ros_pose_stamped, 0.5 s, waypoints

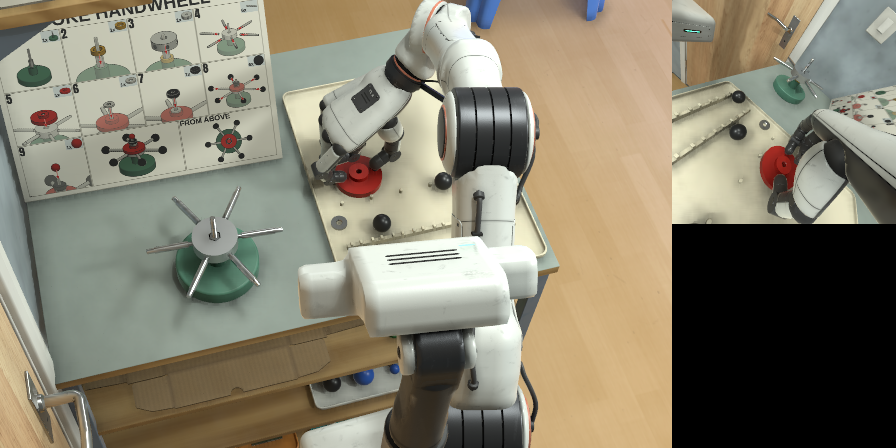R 599 -36 914, 0 0 -100, -13 99 0, 24, tips 23 35 155, 24 98 156, 9 62 106, -14 57 94, -30 56 84. Base. Camera -352 344 2333, 51 -19 -84, -30 -95 3
pose: {position: {x: 0.5988, y: -0.0358, z: 0.9137}, orientation: {x: 0.067, y: -0.998, z: 0.000, w: 0.002}}
gripper: {position: 0.0237}
thumb: {thumb_x: 0.0233, thumb_y: 0.0350, thumb_z: 0.1550}
index: {index_x: 0.0237, index_y: 0.0980, index_z: 0.1562}
middle: {middle_x: 0.0092, middle_y: 0.0620, middle_z: 0.1057}
ring: {ring_x: -0.0140, ring_y: 0.0571, ring_z: 0.0939}
little: {little_x: -0.0299, little_y: 0.0559, little_z: 0.0843}
base: {forward: 0.0000, left: 0.0000, turn_left: 0.000}

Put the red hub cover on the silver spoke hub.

pose: {position: {x: 0.5990, y: -0.0358, z: 0.9134}, orientation: {x: 0.067, y: -0.998, z: 0.000, w: 0.002}}
gripper: {position: 0.0137}
thumb: {thumb_x: 0.0243, thumb_y: 0.0401, thumb_z: 0.1546}
index: {index_x: 0.0249, index_y: 0.0906, index_z: 0.1562}
middle: {middle_x: 0.0092, middle_y: 0.0620, middle_z: 0.1058}
ring: {ring_x: -0.0138, ring_y: 0.0567, ring_z: 0.0933}
little: {little_x: -0.0303, little_y: 0.0560, little_z: 0.0839}
base: {forward: 0.0000, left: 0.0001, turn_left: 0.000}
